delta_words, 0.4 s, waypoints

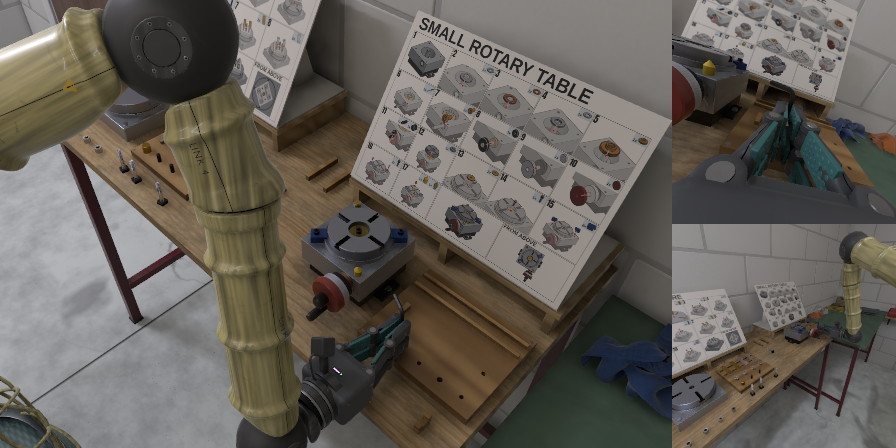R 86 736 499, 71 7 70, 71 -5 -71, 5. Base. Camera 1650, 0 71 70, 100 0 0

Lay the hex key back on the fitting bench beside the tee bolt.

R right 1 up 2 near 3 tipaway 3 tipleft 1 close 5 B500500500
